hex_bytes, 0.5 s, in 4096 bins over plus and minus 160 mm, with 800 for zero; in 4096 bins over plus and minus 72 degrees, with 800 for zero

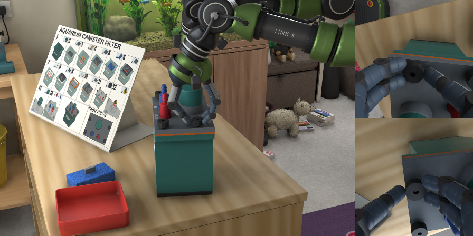R 26 462 1233, -4 99 -13, 8 -13 -99, 20, tips 0 -18 146, 12 18 147, -12 19 147. L 35 463 1055, 12 99 6, -99 12 -3, 20, tips 0 20 145, 12 -17 146, -12 -17 146. Base. Camera 672, -1 40 92, 100 2 0

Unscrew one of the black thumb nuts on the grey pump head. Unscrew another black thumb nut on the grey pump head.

7E580380B7A78B5268FF480091776F8007367A98007337A68137F08037B875026BFFF8006AF73680091377F80091477F800800800
